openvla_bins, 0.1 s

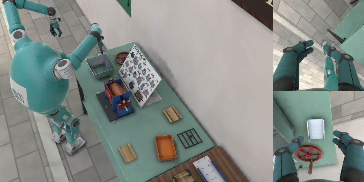R -312 -374 2217, 10 61 79, -23 -76 61, 79, tips 0 -49 146, 12 48 147, -12 48 147. L -695 -490 2192, -4 63 77, 89 37 -26, 26, tips 0 22 145, 12 -21 146, -12 -22 147. Base. Camera 1581, 4 -63 -77

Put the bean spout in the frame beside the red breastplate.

128 135 135 128 128 128 161 128 128 128 128 128 128 128 128 128 128 128 128 128 128 128 54 128 128 128 128 128 128 128 128 128 128 128 128
